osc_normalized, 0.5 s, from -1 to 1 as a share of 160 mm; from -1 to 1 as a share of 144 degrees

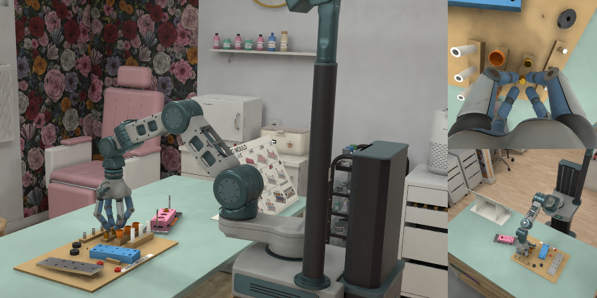R 678 34 904, 0 0 -100, 89 -46 0, 26, tips 0 -23 157, 23 0 157, 0 23 157, -22 0 157. Base. Camera -502 1385 1522, 49 -85 -20, -86 -50 3

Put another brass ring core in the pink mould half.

[-0.002, -0.005, -0.062, 0.000, 0.000, 0.000, 0.70, 0.000, 0.018, -0.001, -0.018, 0.000, -0.001, 0.000, -0.015, 0.000, 0.012, 0.000, 0.000, 0.000, 0.000, 0.000]
